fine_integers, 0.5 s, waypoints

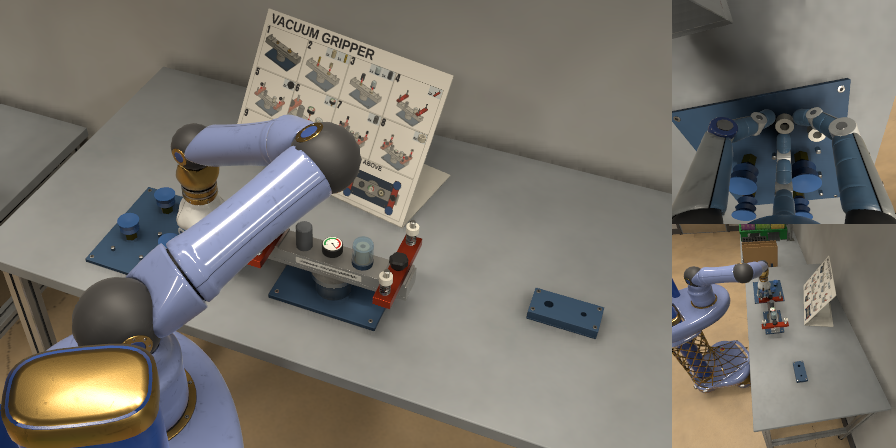R 449 -97 24, 0 0 -100, -32 95 0, 25, tips 0 -20 147, 18 10 146, -18 10 147. Base. Camera -682 -165 1145, 72 -10 -68, -13 -99 1
44879,-9685,2432,-5105,30992,13,2513,0,-2038,14683,1804,1012,14638,-1803,1005,14679,0,0,0

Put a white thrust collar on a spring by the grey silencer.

44882,-9695,2438,-5106,30992,8,182,0,-881,14351,676,401,14197,-512,292,14162,0,-3,0
